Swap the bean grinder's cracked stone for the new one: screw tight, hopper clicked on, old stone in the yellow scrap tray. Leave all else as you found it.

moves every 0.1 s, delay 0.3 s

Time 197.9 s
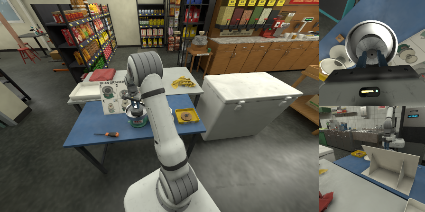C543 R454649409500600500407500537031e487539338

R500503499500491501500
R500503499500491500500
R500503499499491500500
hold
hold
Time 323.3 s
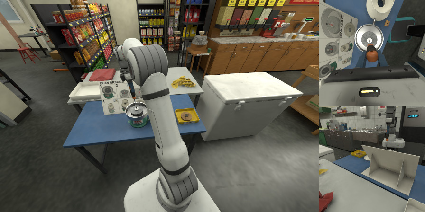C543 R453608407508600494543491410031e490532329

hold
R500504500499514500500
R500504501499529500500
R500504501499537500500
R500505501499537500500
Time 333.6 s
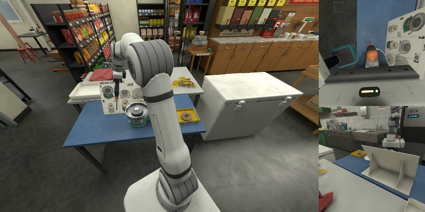C543 R431601398470595496476496597032e492527320

R483534482499507515500
R485532484499507514500
R487529486499506512500
R488526486500505511500
R489523487500504510500
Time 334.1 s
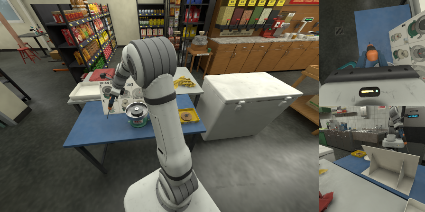C543 R421618389447584500494496600032e493526317

R490522488499504509500
R490521489499504508500
R491520489499504508500
R493520490500503508500
R495522491500503507500
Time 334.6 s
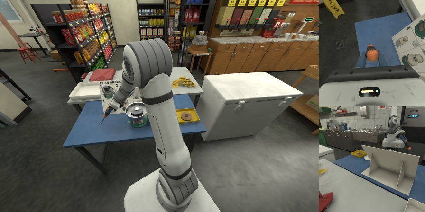C543 R415632382432573505504497600031e491527319

R495525491500503507500
R494528490500502508500
R494532489501502508500
R495534490501502508500
R495533489501502507500
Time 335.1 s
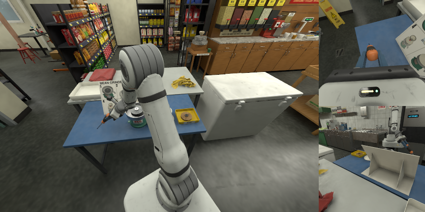C543 R411643377423563510511498599031e486531324

R496529491501501506500
R497523493501501505500
R499516495
R501510497500500502500
R502507498
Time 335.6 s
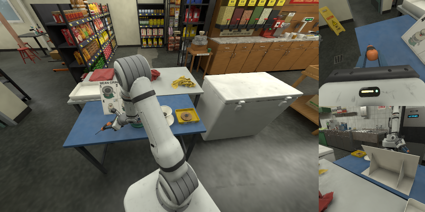C543 R408660372416553513514498599031e477542335

R503506499
R505507500
R506509500
R507511500
R506511499
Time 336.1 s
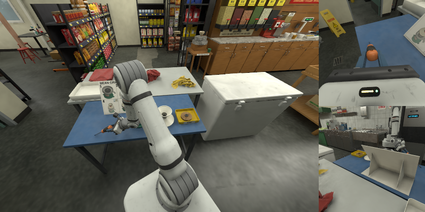C543 R408666370414550514515498599031e474547340

R506512498
R506512499
R506512499
R505513499
R504514499
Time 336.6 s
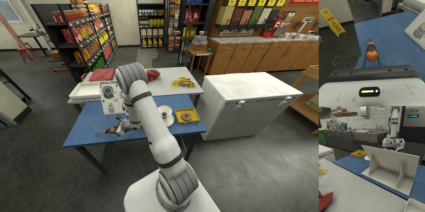C543 R411671370414550513514498599031e473551344

R504514501
R504513502500499499500
R504513503500498499500
R504513503500498499500
R503512503500498499500
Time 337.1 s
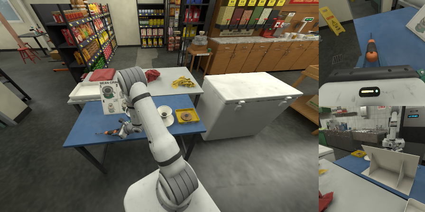C543 R414678370414549514515498599031e472556349

R502509503
R501507502500499499500
R501506501
hold
hold
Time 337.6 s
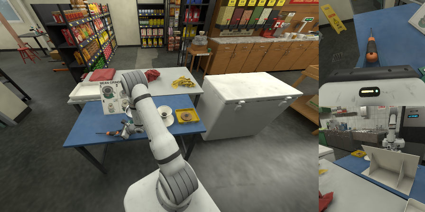C543 R415684371414549510511498599031e473562353

hold
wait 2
R500502501
R500503501
R501504501500499499500
R501503501
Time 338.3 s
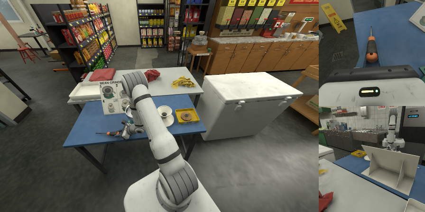C543 R415685371414550510510498599031e473563354

R501502500
R501502500
hold
hold
hold
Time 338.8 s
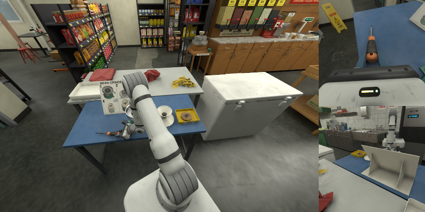C543 R416686372414550509509498600031e473564355

hold
hold
R501501500500500499524
hold
hold
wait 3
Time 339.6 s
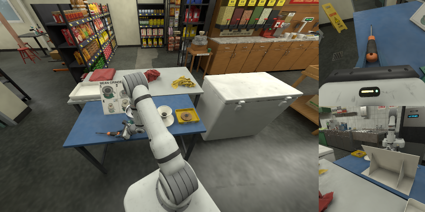C543 R416687372414549509509498600037e473565356

hold
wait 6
R499494498500500500533
R497486496
R496478495
R495472495
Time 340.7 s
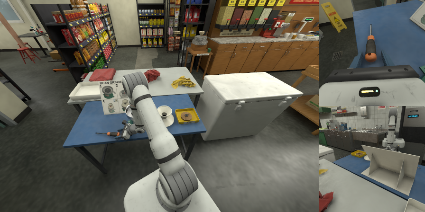C543 R416687372414550509509498600055e473565355

R496464495500501500500
R498457496500502500500
R503454500500503500500
R507455504500504500500
R511456507499505499500
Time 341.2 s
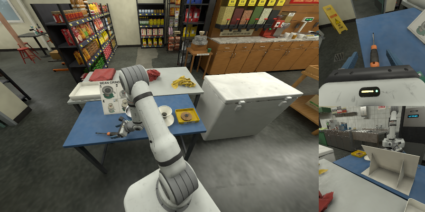C543 R414670369414550510511498599088e476550345

R514456509500506499500
R521460512500508500500
R529466516500510500500
R536475519500512500500
R541481520500514500500
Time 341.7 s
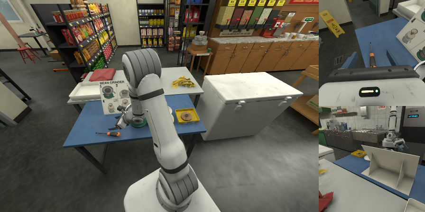C543 R419650372416551517519498598088e485535332

R544489520500515501500
R545493521501515501500
R545497522501516500500
R545498522501516500500
R545498520501515501500
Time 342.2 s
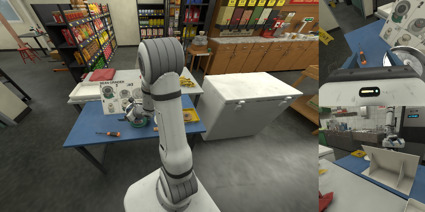C543 R439639382421550536541499591088e499526321

R545499520500515501500
R546502520501516501500
R548505520502516501500
R549509518502515501500
R548511516502514502500
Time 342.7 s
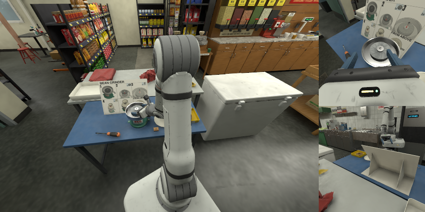C543 R463638392433549556564499577088e507525320

R546514513503513502500
R545518511504512502500
R544521509505512502500
R543523508505512503500
R541525508505511503500
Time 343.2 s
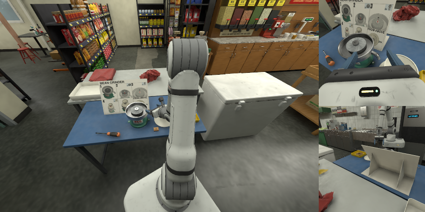C543 R487644400448544573581498559088e516528327

R539526508505510503500
R535531508506509503500
R529534508507508503500
R520534507506506503500
R512538505502504501500
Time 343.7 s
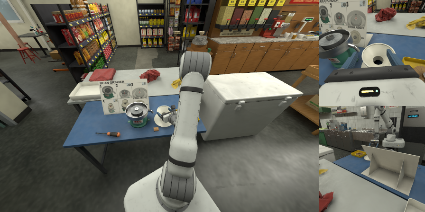C543 R508656404461535585591498542088e528541344

R499502503499500500503
R499502503499500500503
R499502503499500499503
R499502501497500499503
hold
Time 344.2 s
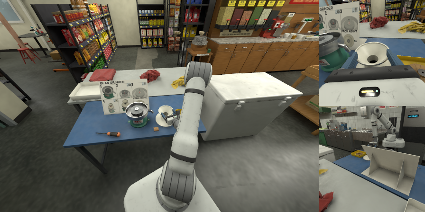C543 R515659406464521591593499537088e537553355

R499502500498500500497
R499501500
R499500500
R499499500499500500507
hold
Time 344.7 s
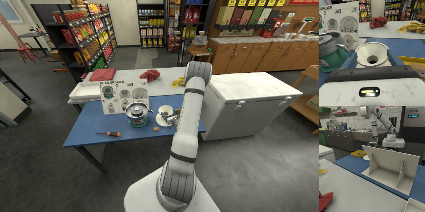C543 R515659407465522591593498537090e536553355

R499498499499500500512
R500496498
R502495495500499500500
R504496491500498500500
R506499488499497499500
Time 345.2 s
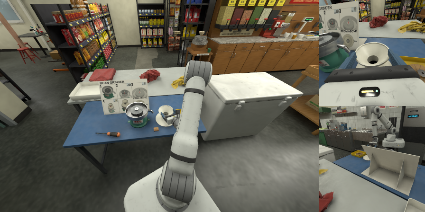C543 R515659406465524591593499537099e536552354

R508503485498495499500
R510508485498493499500
R509515488499494500500
R505519492499496500500
R501522497500498500500
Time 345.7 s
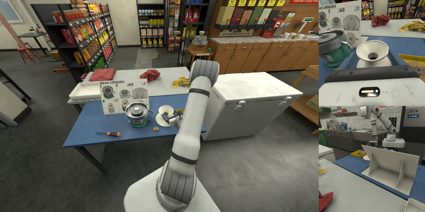C543 R518659401460525588591499542099e541550351

R499523500
R498523503501499501500
R496520506
R493514512
R491510516
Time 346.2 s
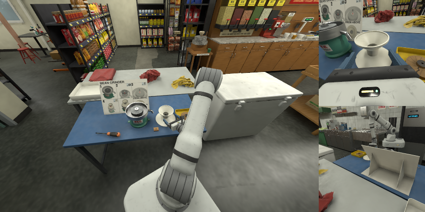C543 R519669398455526586589499547099e549559355

R490507518
R490505517
R491503515
R493502512
R495502509
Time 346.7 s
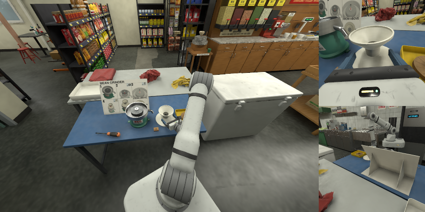C543 R515675405455525586588499547099e546567362

R497502506
hold
hold
hold
hold
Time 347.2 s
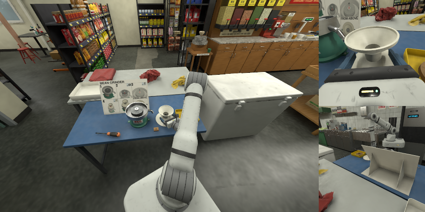C543 R512677411455525586588499547099e541568364

hold
R497501505500500500478
R495502511
R494503514
R496503512
R498502507
hold
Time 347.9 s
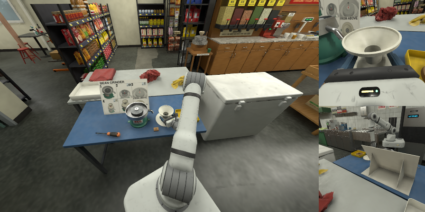C543 R511677413455525585588499547085e539569365

R500500500
R500500500
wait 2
R500500500500500500460
R500500500500500500460
R500500500500500500460
R500500500500500500460
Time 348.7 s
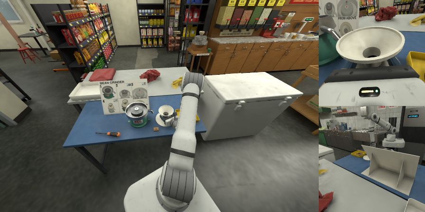C543 R510678416455525586588499547077e537570366

R500499500500500500460
R500500500500500500490
R500500500500500500490
R500500500500500500490
hold
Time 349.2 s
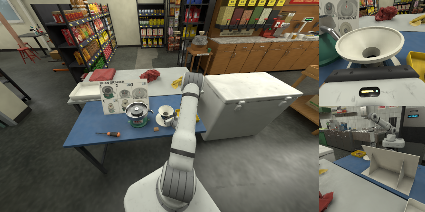C543 R510678416455525586588499547053e537570366

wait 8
R501495500
R503489500
R504482500
R503477501
R502471501500499500500
R501466501
R500464500500499500500
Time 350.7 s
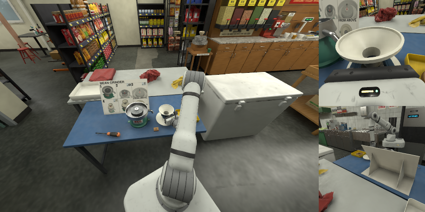C543 R511674416455525586588499547053e537566364

R499464500500498500500
R499464501
R499464501501498500500
R498464501
R498465501500498500500
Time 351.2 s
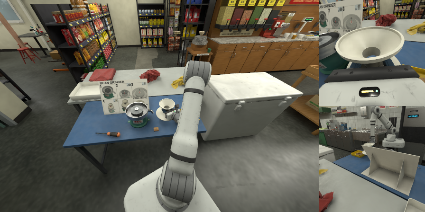C543 R511658417453526585587499549053e535550353

R493467500500497500500
R486469499500495500500
R477474498500493500500
R470479497500491500500
R465487495501490500500
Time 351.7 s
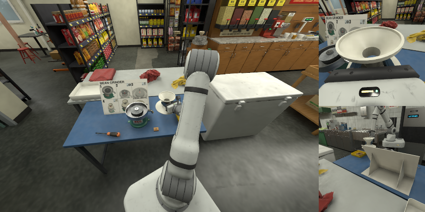C543 R510640417450525583585499552053e531537339

R463493495501490500500
R463497496500489500500
R464497496500489500500
R464498495500489501500
R464497495500489501500
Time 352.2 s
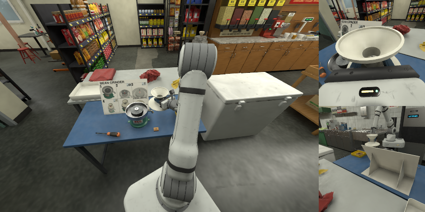C543 R493631415437525574576498565053e523532333

R464497495500489500500
R464496494500489500500
R463496493500489500500
R463497493500489500500
R463497494500490500500
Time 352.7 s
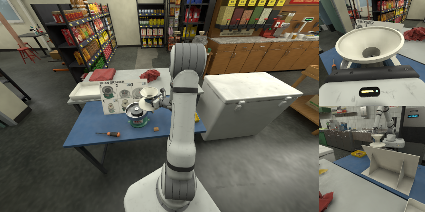C543 R476630413425525561563499578053e517532334

R464499495500490500500
R468507495500490500500
R475516496500492500500
R486521498
R494521498500498500500
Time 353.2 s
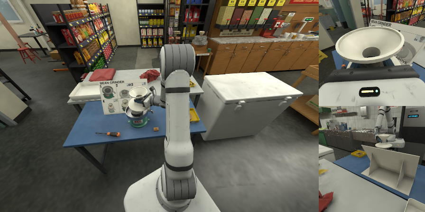C543 R457629411415525546547499588053e510533336

R499518498
R500513499
R500507500
hold
hold
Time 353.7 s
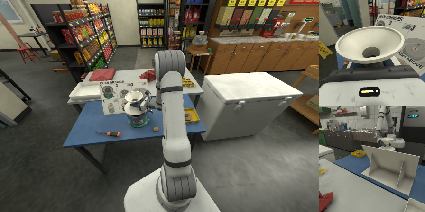C543 R449638409412525539540499592053e506540344

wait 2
R501500499
R502501499
hold
R501502500
R500503500
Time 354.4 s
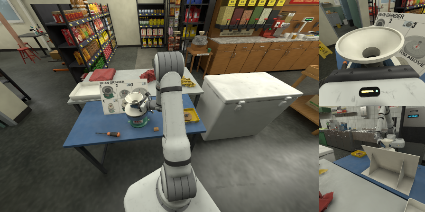C543 R449640409412526539540499592053e506541346

R500503500
R499502499
R499502499
R500502499
R501502500
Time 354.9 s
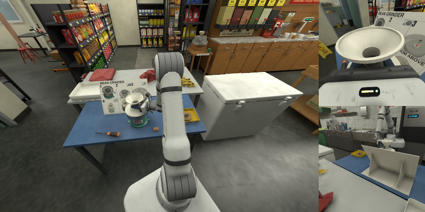C543 R450642409412526539540499592053e506542347

hold
hold
hold
hold
hold
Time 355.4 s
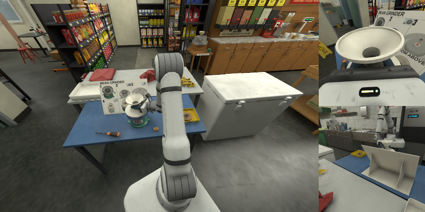C543 R450643409412525539540499592053e506543348

R500501499
R500503499
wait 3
R500501499
R500503499
hold
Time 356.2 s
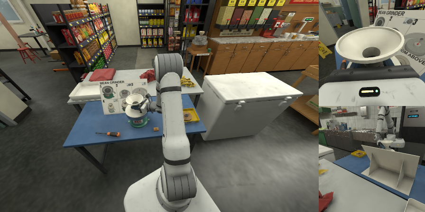C543 R450644409412525539540499592053e506543348

hold
hold
hold
R500503498
R500505498
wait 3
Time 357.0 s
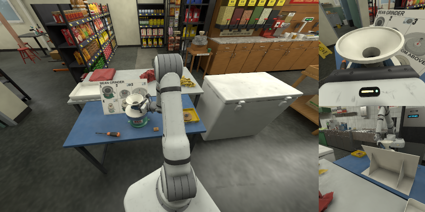C543 R449644410411525539540499592053e506544349

R500507498
R500508498
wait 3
R500510498
R500511498
hold
R500511498499500499500
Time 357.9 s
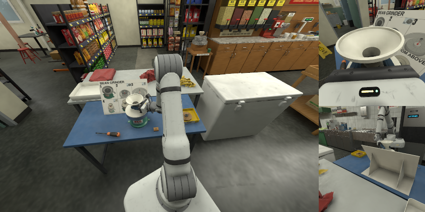C543 R449644410411524539540499591053e506544349

hold
hold
R500509497
R500507497
R501504498
R501502498
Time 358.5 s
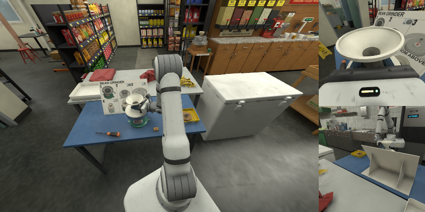C543 R449644410411523540540498592053e506544350

R501500498
R501498498
hold
hold
R501497498
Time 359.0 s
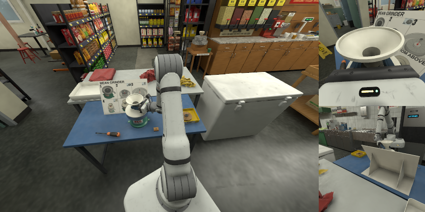C543 R450644409411524540540498592053e506544349

R501496498
hold
hold
hold
hold
hold
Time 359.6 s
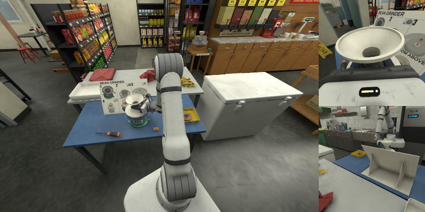C543 R450643409412525539540499592053e506543348

hold
R500499499
R500498499
hold
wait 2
R500499500
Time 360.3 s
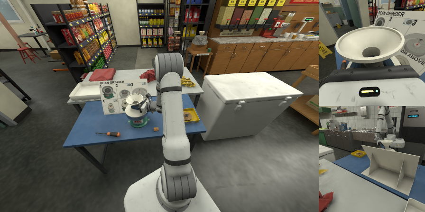C543 R450643409412525539540499592053e506543347

R500498500
hold
hold
hold
R500499500
R500498499
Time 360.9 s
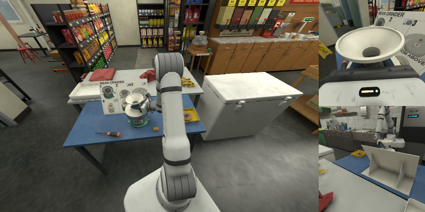C543 R450642409412525539540499592053e506542347

hold
hold
R500500500
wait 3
R500499500
R500498500
hold
hold
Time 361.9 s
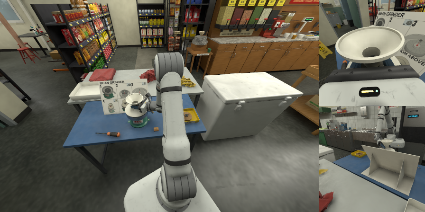C543 R450642409412525539540499592053e506542347

hold
hold
R501498499
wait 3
R500497500
R500494500
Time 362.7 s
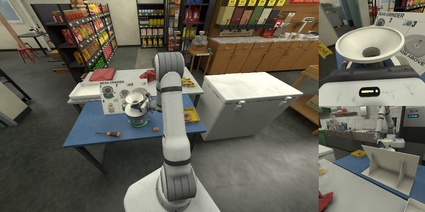C543 R450641409412525539540499592053e507542346

R500492500
R499492500
R499494500
R500496500
R501499500
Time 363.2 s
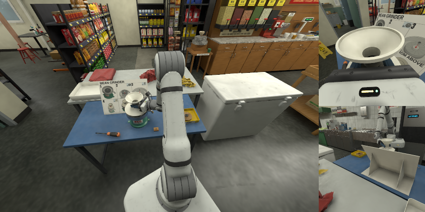C543 R450639409412525539540499592053e507540345

R501501500
R500504500
R500506500
R500507500
R500507500
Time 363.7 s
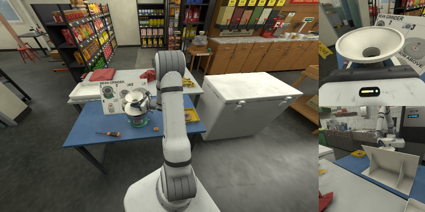C543 R450639409412525539540499592053e507540345

R500505500
R500503500
hold
hold
hold
